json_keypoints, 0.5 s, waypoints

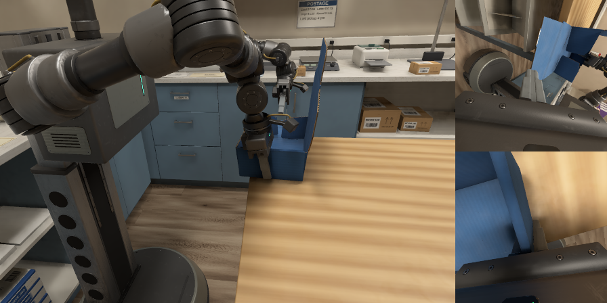R 517 -76 18, 20 -2 -98, -10 -100 0, 9. L 553 378 24, -8 -81 -58, -9 -58 81, 0. Base. Camera 533 -710 413, -16 87 -46, 99 16 -4
{"right": {"points": [493.6, -74.0, 135.7, 518.6, -61.5, 18.1, 515.7, -90.5, 18.0]}, "left": {"points": [562.9, 475.3, 94.0, 551.9, 372.4, 32.4, 553.6, 383.9, 16.2]}, "base": [0.0, 0.0, 0.000]}

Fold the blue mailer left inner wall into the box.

{"right": {"points": [492.9, -73.8, 133.2, 518.9, -62.9, 15.8, 516.2, -89.7, 15.8]}, "left": {"points": [563.2, 477.2, 87.8, 554.2, 374.1, 26.4, 555.4, 385.6, 10.1]}}
